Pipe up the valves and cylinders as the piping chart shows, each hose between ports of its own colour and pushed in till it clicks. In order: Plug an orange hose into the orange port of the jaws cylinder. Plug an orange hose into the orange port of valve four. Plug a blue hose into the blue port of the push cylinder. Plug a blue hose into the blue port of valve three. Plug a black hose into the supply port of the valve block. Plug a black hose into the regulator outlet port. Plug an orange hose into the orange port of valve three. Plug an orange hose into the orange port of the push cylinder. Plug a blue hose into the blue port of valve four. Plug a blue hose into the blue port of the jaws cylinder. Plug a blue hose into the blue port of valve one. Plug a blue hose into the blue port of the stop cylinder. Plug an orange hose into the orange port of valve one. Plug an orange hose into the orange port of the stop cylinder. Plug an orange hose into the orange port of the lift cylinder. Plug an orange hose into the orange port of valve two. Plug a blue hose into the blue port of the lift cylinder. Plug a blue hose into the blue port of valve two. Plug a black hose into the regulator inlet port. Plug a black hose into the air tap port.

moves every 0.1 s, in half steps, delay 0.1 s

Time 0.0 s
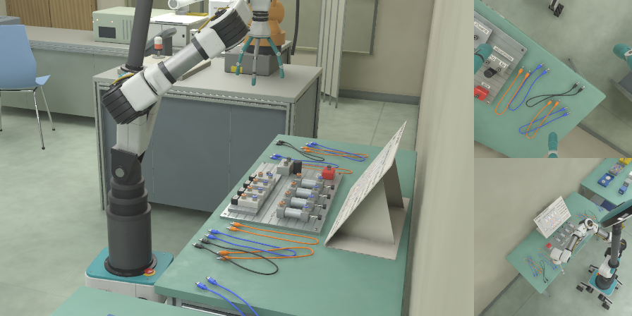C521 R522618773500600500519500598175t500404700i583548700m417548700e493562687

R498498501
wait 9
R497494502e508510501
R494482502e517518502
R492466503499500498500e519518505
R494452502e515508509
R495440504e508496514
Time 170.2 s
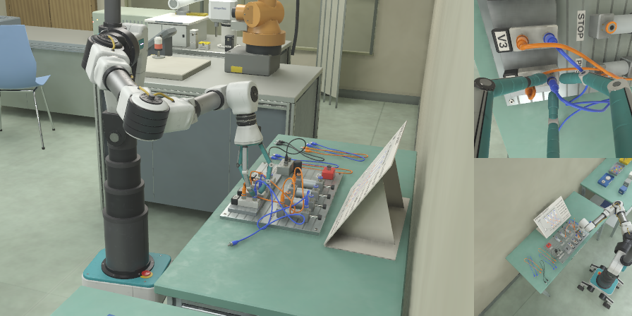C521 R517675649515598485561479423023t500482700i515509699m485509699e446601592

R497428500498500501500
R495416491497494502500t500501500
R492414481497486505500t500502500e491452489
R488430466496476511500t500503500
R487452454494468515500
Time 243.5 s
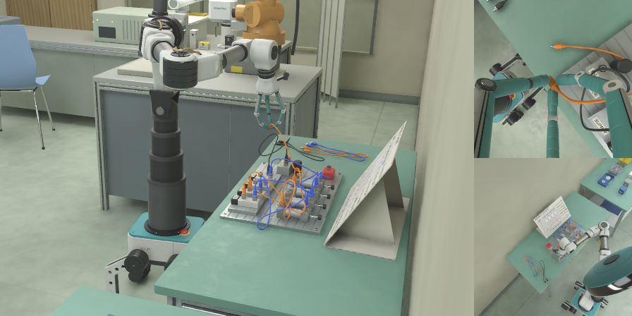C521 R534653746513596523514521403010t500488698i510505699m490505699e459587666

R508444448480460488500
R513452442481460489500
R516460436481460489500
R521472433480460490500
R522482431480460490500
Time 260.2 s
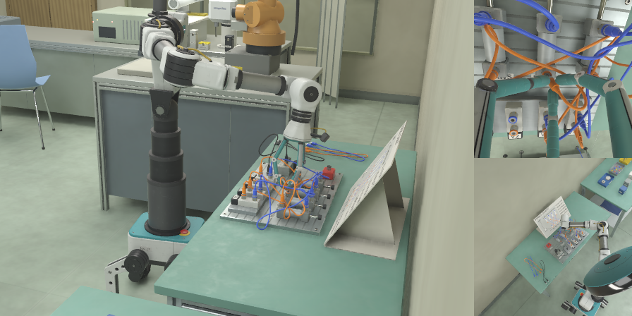C521 R542675657485598488433481428010t500489698i510505699m490506699e462587667

Rm507496498
R500498503502500496500
R500496503505500493500
R498496504510500487500
R501496504513500484500
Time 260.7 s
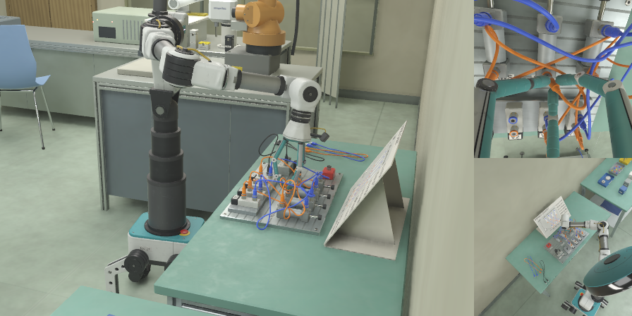C521 R542675657488599489433484428009t500489698i510505699m490506699e459587666

R500498503515500480500
R501500504515500480500
R501500504512500486500
hold
hold
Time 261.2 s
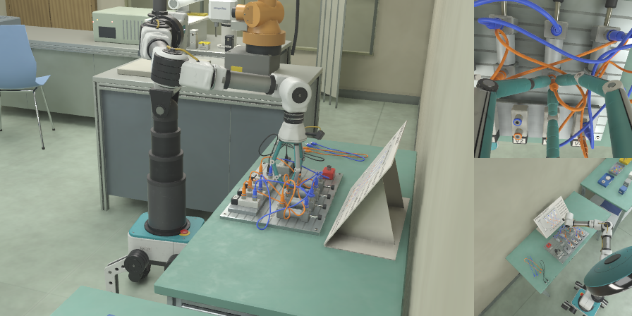C521 R543675658500600499432500427009t500490698i509505699m491505699e452587664

Rt500503500
hold
Rt500504499i491495497m509495497
R497500505495500497500t500511496i483491493m517491493
R495500507492500493500t500518493i475486488m525486488
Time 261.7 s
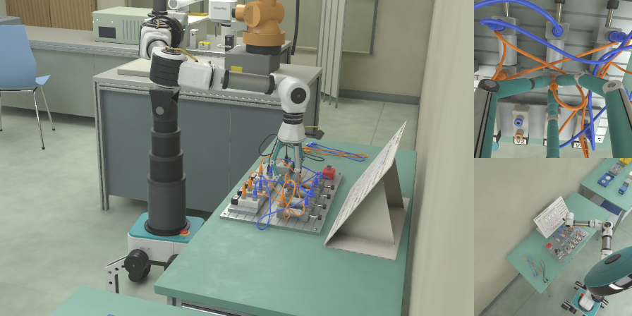C521 R544675658501600500432500427008t500490699i509505699m491505699e452587664

R495504507492500493500t500518493i474486488m526485488
R497510505t500517493
Rm525485488
R500510503
hold
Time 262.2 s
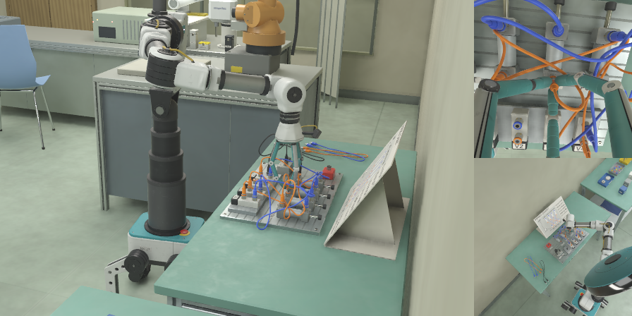C521 R543676658504600496432500427006t500492698i509505699m491505699e449588664

hold
hold
R500506503500500503500
R501506504497500505500
R501510504
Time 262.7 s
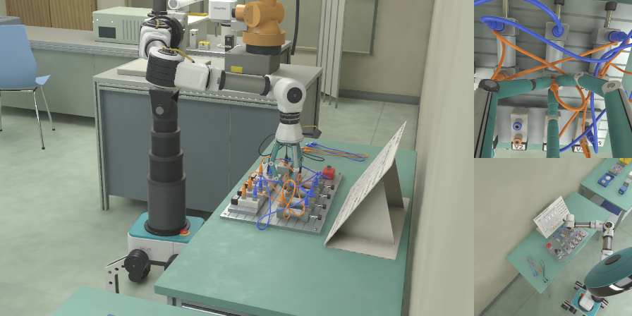C521 R544676658503600495432499427006t500492698i509505699m491505699e450588664

R501516504
R497520502
R497524502
hold
R497522502
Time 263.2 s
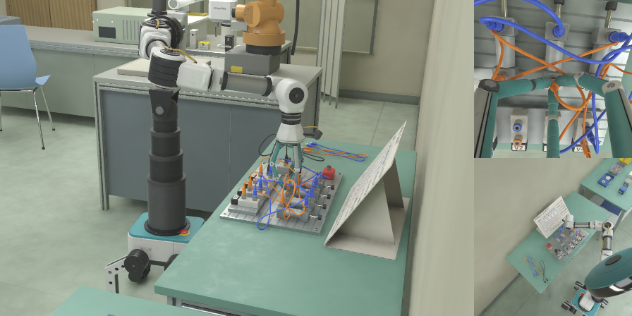C521 R544677658502600494432497427006t500492697i509505699m492505699e452588664

hold
hold
R498506501t500514495i477487490m523487490
R498498501500500500500t500505498i488493495m512493495
R498496501t500495501i501500499m499500499
Rt500492502i506503501m495503501
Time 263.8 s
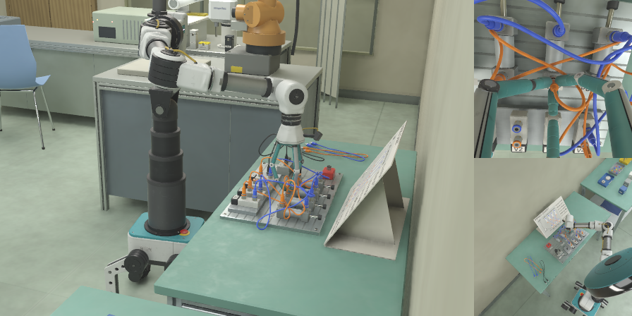C521 R544677658502600494432497427007t500491698i509505699m491505699e451588664

R498494504t500492502i506504501m495503501
R498488504i505503501m495503501
R497472502t500499500i502501500m498501500
R498458501i500500501m501500500
R498442501i499500500m501499500
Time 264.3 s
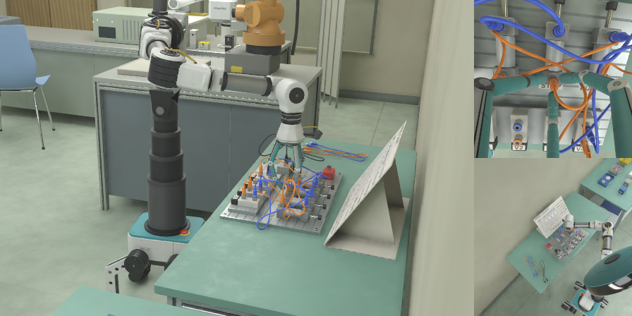C521 R544675658502600494432497427022t500483700i515508699m485509700e450587664

R500426503
R498404504e496474498
R498386507e502468499
R502376516
R505378532500498500500
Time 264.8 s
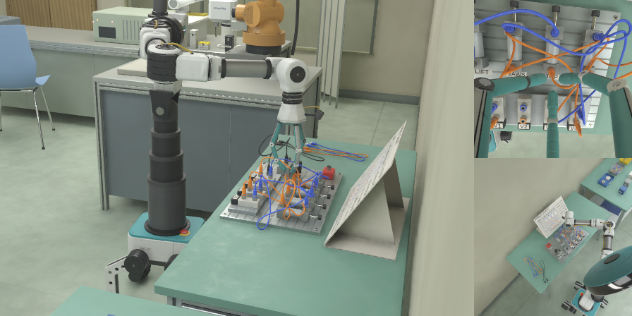C521 R544656659503600494432497427020t500483699i514508699m486508700e449582663

R513398559501486504500
R520424581502472509500
R527456599503462510500
R529478607503458510500
R527490611505456509500e558490518
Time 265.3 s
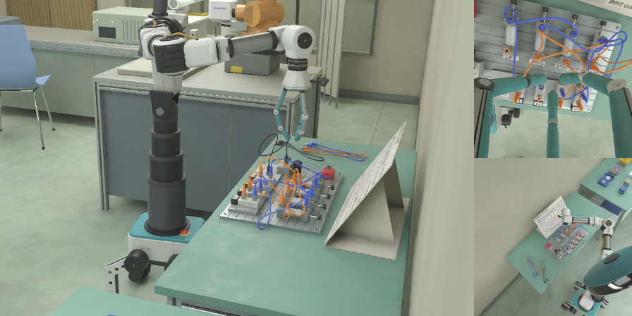C521 R548638674500600495445496416020t500483699i514508699m486508700e459578666

R526494614506456511500e564488523
R528496613507458509500e563492525
R528498613507458509500e569494530
R528500613506458508500e565494530
R528498613508456507500
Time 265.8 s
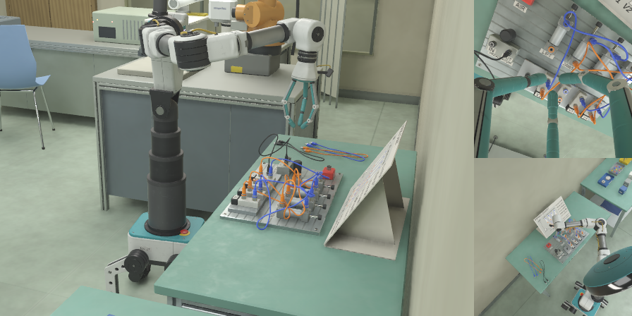C521 R554638699493600498477497403020t500483699i514508699m486508700e474575672

R528496616509456508500
R528496613509456508500
R529498615511458507500
R528498613511458507500
R526498614511458507500
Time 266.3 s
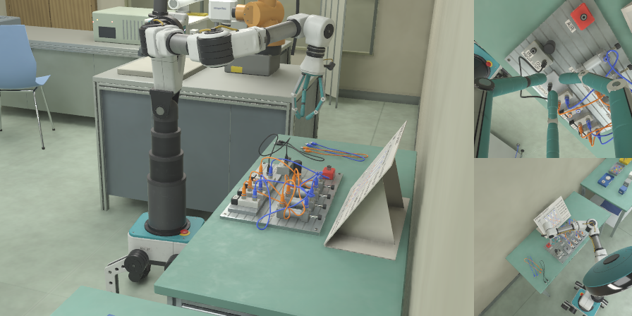C521 R560638724487599501511503401020t500483699i514508699m486508700e490575682

R528498613509458505500e566498558
R528498613512458506500
R528498613512458506500
R528498613512458506500
R528498613514458504500
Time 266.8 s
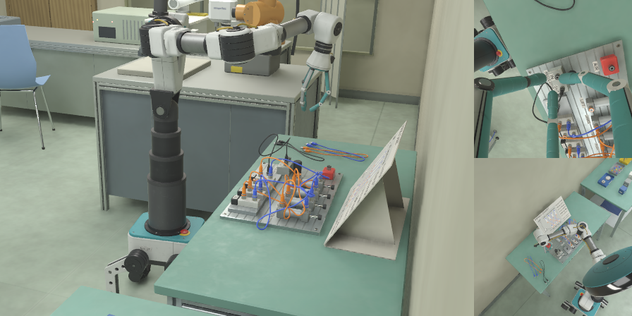C521 R566637749481598504542512410020t500483699i514508699m486508700e505575697

R528498613514458504500
R528500613514458504500e553506583
R527510611514458504500e551510587
R526524607515458503500e544518585
R521550591515458503500
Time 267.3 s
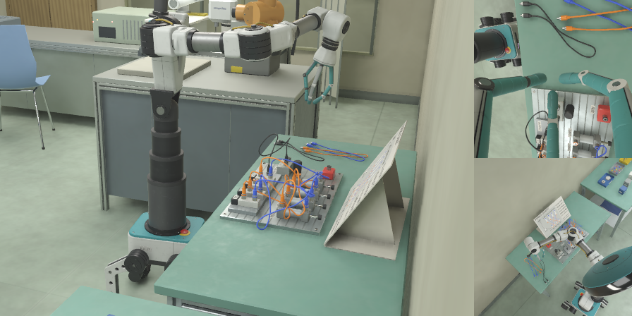C521 R572639775475596507568523430020t500483699i514508699m486508700e518577717

R518574572515458503500
R510596545517458502500
R506608523517460502500
R502614509516464500500
R500616503513470500500e500566516
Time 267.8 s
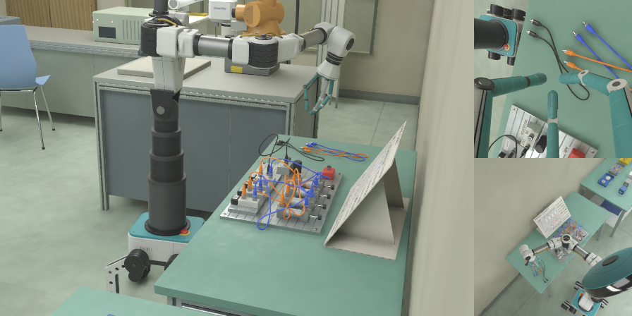C521 R575658787469594510585533459020t500483699i514508699m486508700e522590727

R498620504507480499500e499560518
R498618501
R498600501
R497574502
R497540502
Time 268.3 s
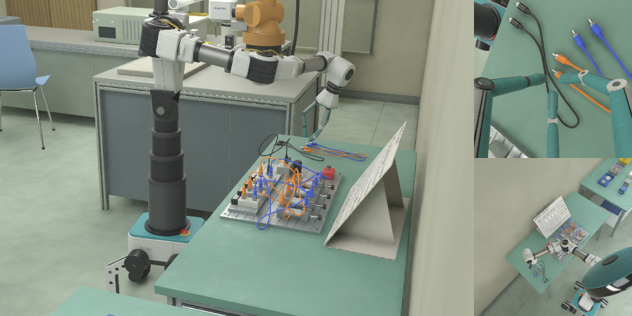C521 R576683787467594511589535471020t500483699i514508699m486508700e521603731

R497516502
hold
hold
R498498501
R498500501500502500500t500503500i498499500m502499500
R500514500500508500500t500504499i496497498m505497498
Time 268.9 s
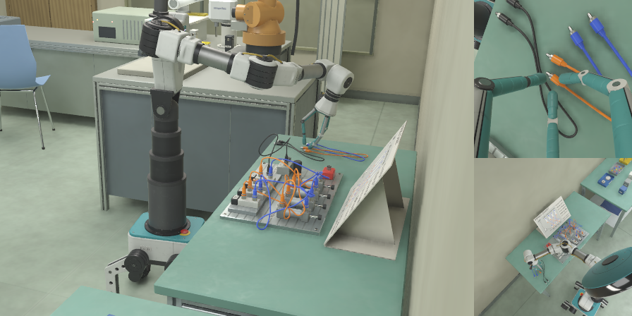C521 R575687787467594511589534470019t500484699i514508699m486508700e521604731

R502526499500512500500t500501500i499499500m502499500
R498528501500512500500t500500501
R497518502
R494508505
R491504505t500500499
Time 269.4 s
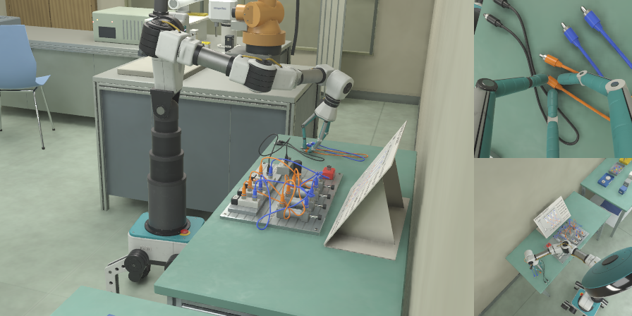C521 R576691787468594513587534465016t500486700i513507699m488507700e520607731

R491506505
R491506505
R491504505
R490504503t500498501i498499500m503499500
R490504503i496498500m505498500
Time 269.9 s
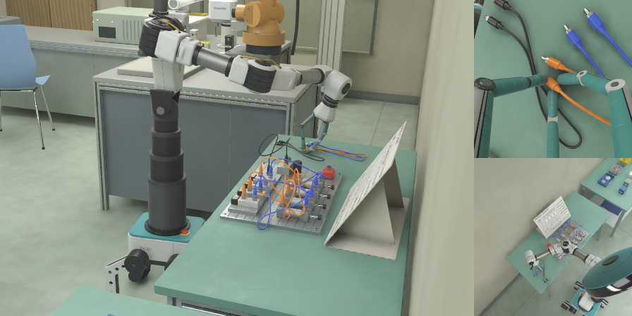C521 R574692788468594513587534464015t500485699i512507699m489506699e520607730

R488504504
Rt500502499i498499499m502499499
R494502505t500505498i496498498m504498498
R495496504
R497484502
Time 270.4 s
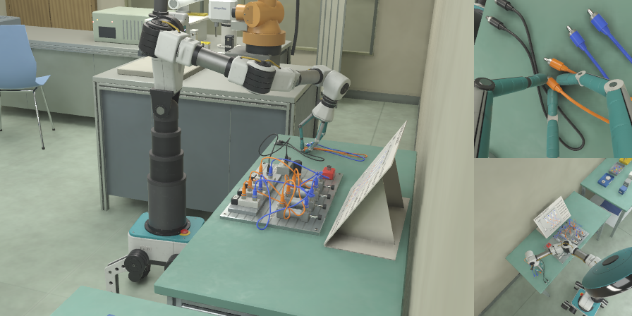C521 R573692788468594513587534464013t500485699i511506699m491505699e520607729

R497466502t500503500e503480495
R498452501i495498498m504497498e504472492
R498460501t500501500m505497498
hold
Rm505499499
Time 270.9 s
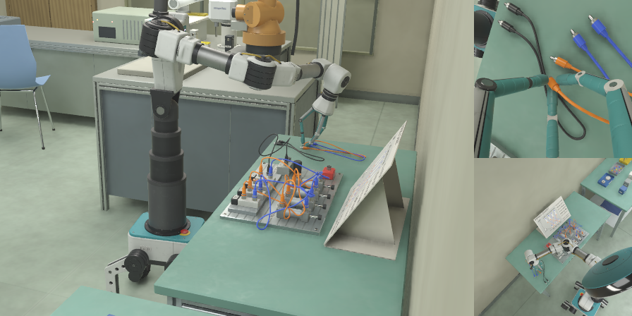C521 R573685788468594513587534465011t500486699i510505699m491504699e520603728

Ri496499499
hold
R498492501t500502500i495498499m506498498
R505472496t500503499i494498498m507497497
R511448489500498500500i493497498
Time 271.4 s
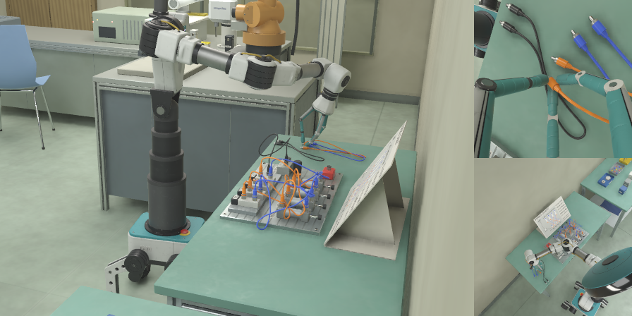C521 R573684788468594513587535465011t500487699i511506699m491505699e520603728

R519426472502492496500
R522416457505486491500
R519424437508478484500i493498498
R515440419510470480500e472470428
R509460409510466477500m507498498e465478420
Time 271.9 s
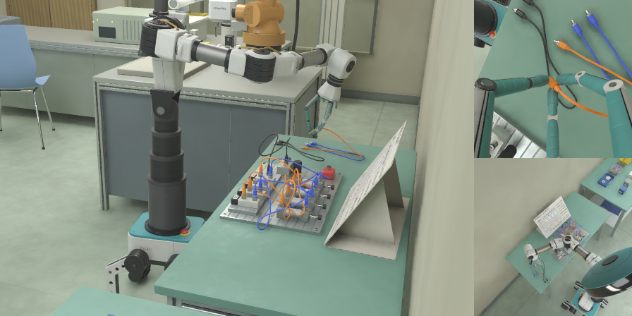C521 R578669777475596514593528477011t500487698i510506699m491505699e518595718

R509468404510464477500
R507476403510464477500
R506478401508464478500t500502500
R500480400507464477500
R493482401504464476500
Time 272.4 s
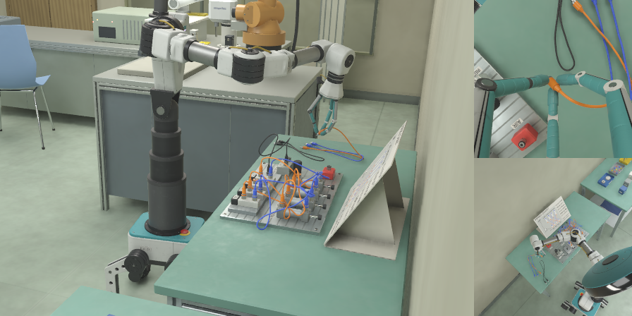C521 R581663754488598516599511506011t500487699i510506699m491505699e508593701

R486486401504464476500e431496422
R479488402504464476500i492498497e428498424
R469492402503464475500e418498422
R461494406501466476500
R454496406499466476500
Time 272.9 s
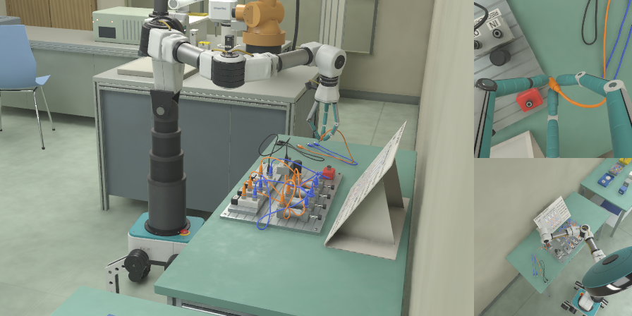C521 R577662732503598517594492533011t500487699i510506699m491505699e491592683

R454496409499464476500
R451498409499464476500i493498498m508498497
R448500411499464476500
R444502412497466477500
R439504416495470478500
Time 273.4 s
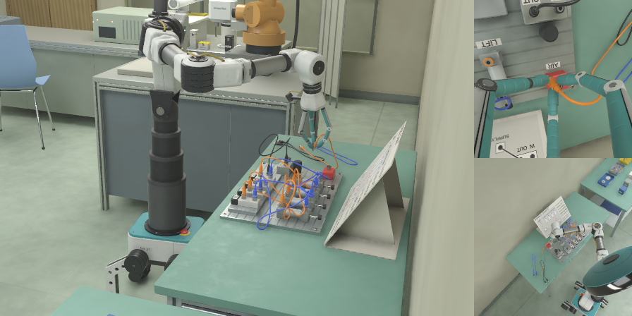C521 R568662711516597519578475558011t500487699i510506699m491505699e468593669

R436518418496480485500t500501499
R438534424e415494476
R456546448e446498486
R479548476
R493534495500500500500
